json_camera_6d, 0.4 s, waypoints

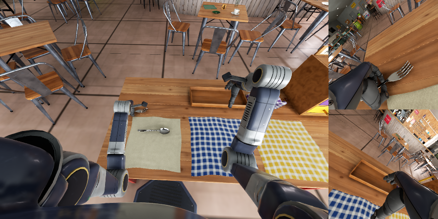R 311 -65 585, 0 58 81, 20 -80 57, 96, tips 15 -12 123, 21 106 124, 4 106 125, -13 107 122, -28 104 102. L -204 20 798, 0 58 81, 24 79 -57, 0, tips 18 -35 106, 19 -53 108, 6 -43 68, -10 -40 60, -21 -40 55. Base. Head 12 54. Camera 661, 0 -58 -81
{"right": {"position": [0.311, -0.065, 0.585], "rotation": [-0.980, -0.163, 0.116, 0.200, -0.797, 0.570], "gripper": 0.096, "thumb": [0.015, -0.012, 0.123], "index": [0.021, 0.106, 0.124], "middle": [0.004, 0.106, 0.125], "ring": [-0.013, 0.107, 0.122], "little": [-0.028, 0.104, 0.102]}, "left": {"position": [-0.204, 0.020, 0.798], "rotation": [0.972, -0.192, 0.137, 0.236, 0.790, -0.567], "gripper": 0.000, "thumb": [0.018, -0.035, 0.106], "index": [0.019, -0.053, 0.108], "middle": [0.006, -0.043, 0.068], "ring": [-0.010, -0.040, 0.060], "little": [-0.021, -0.040, 0.055]}, "base": [0.000, 0.000, 0.000], "head": [0.201, 0.949]}

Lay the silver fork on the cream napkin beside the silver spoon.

{"right": {"position": [0.311, -0.065, 0.585], "rotation": [-0.980, -0.163, 0.116, 0.200, -0.797, 0.570], "gripper": 0.096, "thumb": [0.015, -0.012, 0.123], "index": [0.021, 0.106, 0.124], "middle": [0.004, 0.106, 0.125], "ring": [-0.013, 0.107, 0.122], "little": [-0.028, 0.104, 0.102]}, "left": {"position": [-0.204, 0.011, 0.784], "rotation": [0.972, -0.192, 0.136, 0.235, 0.790, -0.566], "gripper": 0.001, "thumb": [0.018, -0.038, 0.104], "index": [0.020, -0.050, 0.106], "middle": [0.006, -0.043, 0.065], "ring": [-0.010, -0.040, 0.059], "little": [-0.021, -0.041, 0.053]}, "base": [0.000, 0.000, 0.000], "head": [0.199, 0.949]}
